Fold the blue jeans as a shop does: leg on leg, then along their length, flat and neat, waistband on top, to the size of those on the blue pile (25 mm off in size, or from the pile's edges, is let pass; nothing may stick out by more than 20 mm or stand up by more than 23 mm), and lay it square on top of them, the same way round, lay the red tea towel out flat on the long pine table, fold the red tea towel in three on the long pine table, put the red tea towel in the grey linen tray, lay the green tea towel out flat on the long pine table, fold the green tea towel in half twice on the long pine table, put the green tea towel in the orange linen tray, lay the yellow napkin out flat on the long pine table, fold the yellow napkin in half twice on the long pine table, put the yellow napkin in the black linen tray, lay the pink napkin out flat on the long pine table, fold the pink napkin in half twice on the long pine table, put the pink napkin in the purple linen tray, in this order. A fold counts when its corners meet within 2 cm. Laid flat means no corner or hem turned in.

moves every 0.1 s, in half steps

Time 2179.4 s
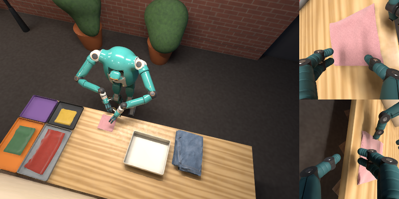C561 R418914443537569438500434425036t500473645i512526646m488526646e331872516 L428903411446578469533554578066t500542645i512459646m488459646e528848457

L490500486
L490500486
L493500489
hold
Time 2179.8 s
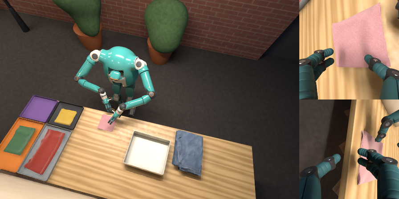C561 R418914443537569438500434425036t500473645i512526646m488526646e331872516 L426903408446578469533554578066t500542645i512459646m488459646e526848456

hold
L500500500
hold
Rt500495500i500505500m500505500
R496494501t500487500i500513500m500513500
R492488500502500500500t500486500i500514500m500514500
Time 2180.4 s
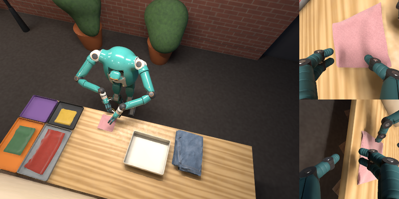C561 R417913443537569438500434425045t500468645i512530646m488530646e330871516 L426903408446578469533554578066t500542645i512459646m488459646e526848456

R486478495506500499500 L500500498
R482470492506500501500 L501500498
R476468487508502500500
R477472483510502498500
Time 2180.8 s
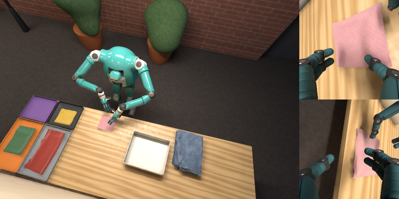C561 R414908442537572441499437422064t500459645i512540646m488540646e327865514 L426903408446578469533554578066t500542645i512459646m488459646e526848456

R476478475508500498500
R476482467508500498500
R473486457508502498500
R476488452506502499500
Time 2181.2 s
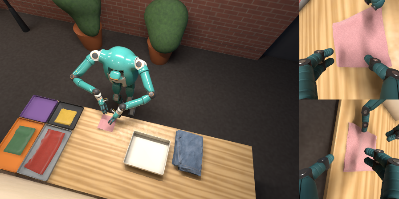C561 R408904435538575446497442419065t500458645i512540646m488540646e325858510 L426903408446578469533554578066t500542645i512459646m488459646e526848456

R478492452506500499500
R479496454508500500500 L498500500
R481500453508502500500 L498502500
R483504455506502499500 L498502499
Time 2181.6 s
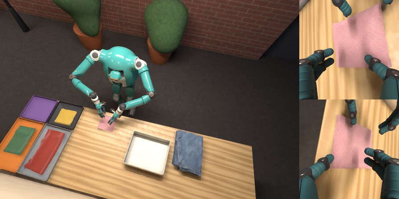C561 R404903425538578449497446416065t500458645i512540646m488540646e327853505 L426903408446578469533554578066t500542645i512459646m488459646e525848456

R485510456506502499500 L500504498
R486512458506500499500 L500506498
R490516467504500499500 L500510498
R490520476 L500512500
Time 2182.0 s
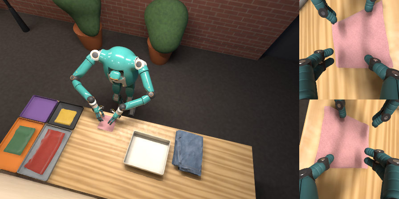C561 R401905416538579452496450413065t500458645i512540646m488540646e330852501 L426905407446578469533554578066t500542645i512459646m488459646e525849456

R494520483 L499512502
R495514489 L499512502
R497508495
hold
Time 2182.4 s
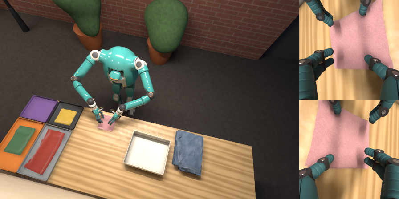C561 R400909413538579452496450414065t500458645i512540646m488540646e332853500 L426907407446578469533554578066t500542645i512459646m488459646e525850457

hold
hold
L500502500
R502502501 L498504500
R502506501 L498506500
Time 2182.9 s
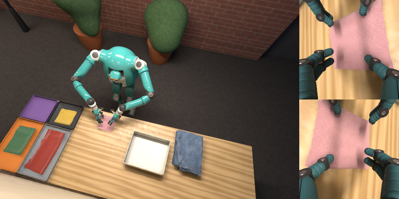C561 R400909413538579452495450414065t500458645i512540646m488540646e332853500 L426907407446578469533554578066t500542645i512459646m488459646e524850457

R502506501 L498506500
R502506500 L498506500
R502506500 L499506502
hold
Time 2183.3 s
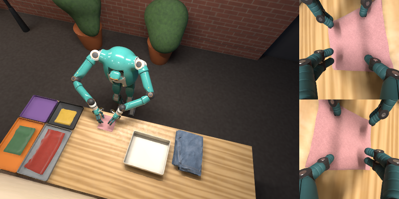C561 R400910413538579452495450414065t500459645i512540646m488540646e332854500 L425909408446578469533554578066t500542645i512459646m488459646e524851457

L500502500
hold
Rt500499500
hold
R502502500 L500500500
L500502500
R502504500t500498500 L498504500
Rt500498501 L498506500
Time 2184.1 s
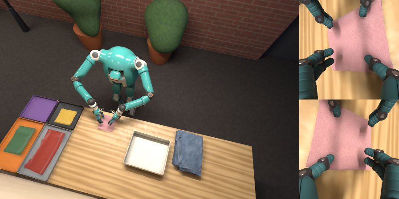C561 R401910413538579452496450413064t500459645i512540646m488540646e333854500 L425909408446578469533554578066t500542645i512459646m488459646e524851457

R500504500t500497501 L498506500
R500506500 L498506500
L498506500
hold
Rt500496500 Lt500502500
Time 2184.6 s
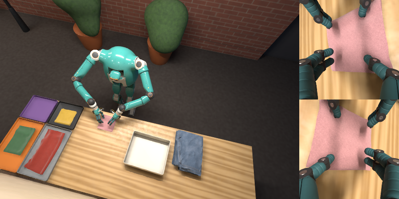C561 R401910414538579452496450413064t500460646i512540646m488540646e333854500 L425910408446578469533553578064t500540645i512459646m488459646e523852457

L500504500t500503500
R502506500500500500500t500495500 Lt500504501
hold
Rt500494500 Lt500505501
hold
R500506502t500494501 L500506502
R501504506t500494501 L501504506t500506500
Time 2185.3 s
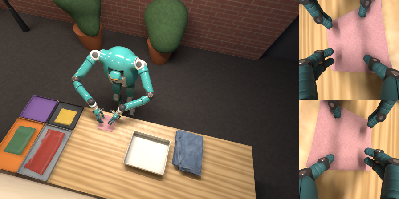C561 R401910414539579453496450413064t500459645i512540646m488540646e333854500 L425910408446578469533553578064t500540645i512459646m488459646e523852457

R502504510t500493501 L502504510500500498500
R503506514 L503504512
R501506514 L503506512t500507501
R501506514 L505506513
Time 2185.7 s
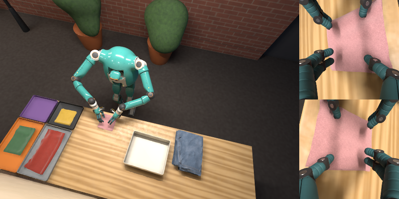C561 R401910416539579453496450413065t500458646i512540646m488540646e332854501 L425910411446578469534553578065t500541645i512459646m488459646e524852457

R501506514 L505506513
R501506514 L505506513502500500500
R501506514500502500500 L503506514t500507500
R501506512 L503506514
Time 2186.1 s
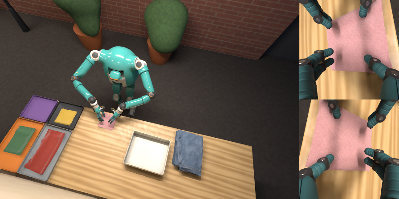C561 R402910419538579452495450414065t500458646i512540646m488540646e330855502 L426910413446579470534553578065t500541646i512459646m488459646e526852458

R501506512 L503506514t500507500
R503506512t500493500 L503506512t500508500
R502506510 L504506507
L503506505
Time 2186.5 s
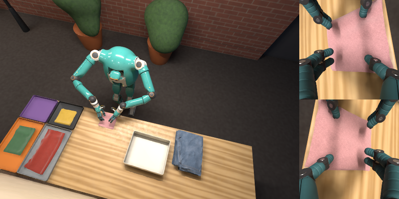C561 R402910421538579452495450414066t500457646i512540646m488540646e330855503 L426910415446579470534553578066t500542646i512459646m488459646e527852458

R499506504
Rt500494500
hold
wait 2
R499506504t500495499 L503506505
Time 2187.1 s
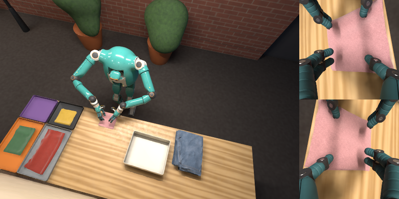C561 R402910421538579452495450414066t500457646i512540646m488540646e329855503 L426910415446579470534553578066t500542646i512459646m488459646e527852459

R500508508 L504506509
R501506512t500496500 L503508512t500506500
R501506514 L503508512
R501506514 L505506513
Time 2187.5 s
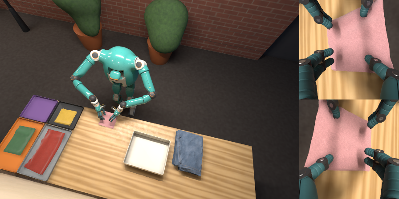C561 R403910423538579452495450414066t500457645i512540646m488540646e329856504 L427910417446579470534553578066t500542645i512459646m488459646e528852459

R501506514 L506506515
R503506514 L504506516
R503506514t500496501 L503506514
R501506514500500502500 L503506514
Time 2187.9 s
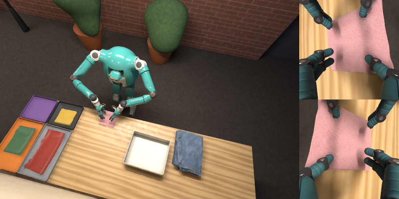C561 R403910426538579452495450414065t500458645i512540646m488540646e328856505 L427910420446579470534553578067t500543645i512459646m488459646e529853460

R501506514 L505506513
R503506514 L505506513t500505500
R503506512 L505506511
R500506510t500495500 L504506509
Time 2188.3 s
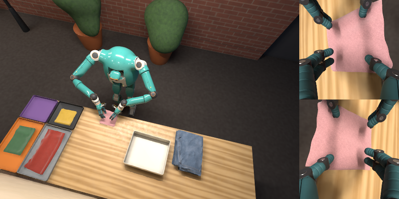C561 R404910428538579452495450414065t500458646i512540646m488540646e327856506 L428910422446579470534553578067t500543645i512459646m488459646e531853461

R500506508
L501506504
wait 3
Lt500504500
R498500500t500494500 L500500502
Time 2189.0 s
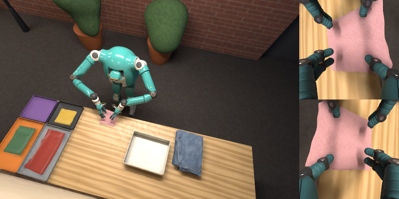C561 R404910429538579452495450413065t500458645i512540646m488540646e327856507 L428910423446579470534553578066t500543645i512459646m488459646e531853461

R500490502 L500490502
R502478508496500501500 L502480508498502500500
R504470518492498500500t500501500 L507472519494504501500t500499500
R505478532490498500500t500504500 L514476532493504504500t500497500
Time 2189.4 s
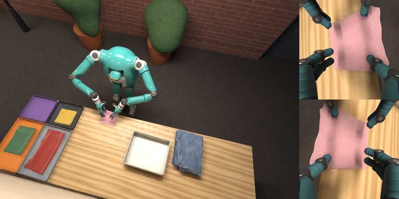C561 R405906430538578450496448415070t500453646i512540646m488540646e325855508 L429906425446578469535554576070t500546645i512459646m488459646e533852461

R511490547488498503500 L518488541491502504500t500496500
R514500552486498503500t500503500 L517498547491502504500
R516506550484498502500 L519506545489504507500
R512516542486498501500 L518516541489504507500
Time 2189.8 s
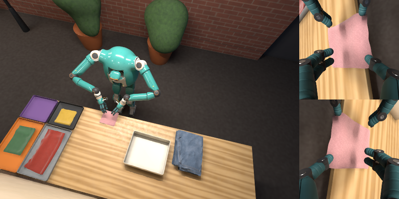C561 R407905440537573443498439421066t500457646i512540646m488540646e323859514 L433904434442573465534561571066t500542645i512459646m488459646e540854466

R510528533488498501500 L514530534491504504500
R509536522490498502500 L508536525493504504500
R505536513494498501500 L505534513
R502524508 L503524505498500500500
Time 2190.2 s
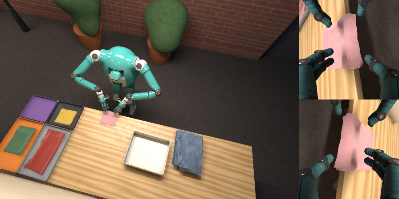C561 R409911446537569438500433425066t500457646i512540646m488540646e323866520 L435910439439570462534566567066t500542645i512459646m488459646e544860472

R501512504498500500500
L500504502
R500502500
hold
hold
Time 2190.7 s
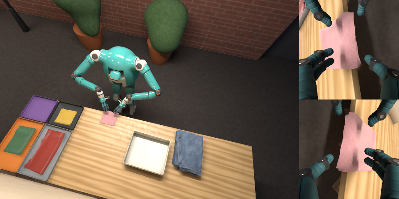C561 R409912446537569438500433426066t500457646i512540646m488540646e323867521 L435912440439570462534566567066t500542645i512459646m488459646e544861473

R500512490t500496500i500505500m500505500 L494512491t500504500i500496500m500496500
R497522480 L488524482i500495500m500495500
R497528478 L487532480t500504500i500496500
R497528480 L488532482
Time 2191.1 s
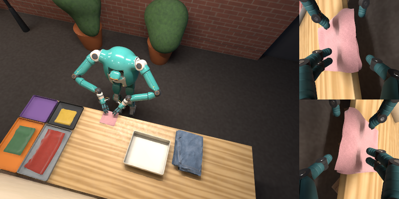C561 R408916443537569438500433426073t500454646i512545646m488545646e325868520 L433916437439570462534566567074t500546645i512455647m488455646e541863472

R497526480 L490528482
R494522477 L491520480
R492512473 L492510475
R492504473 L493502473
